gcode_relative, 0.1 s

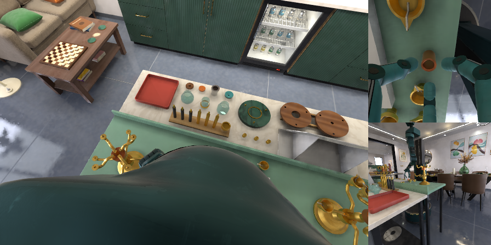R 92 -110 825, 0 0 -100, -86 50 0, 38, tips 0 -27 153, 24 14 152, -24 14 152. Base. Camera 91 18 1639, 44 13 -89, 28 -96 0

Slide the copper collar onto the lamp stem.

G91 G1 X0.6 Y0.1 Z-4.8 A0.0 B0.0 C0.0 S37.8
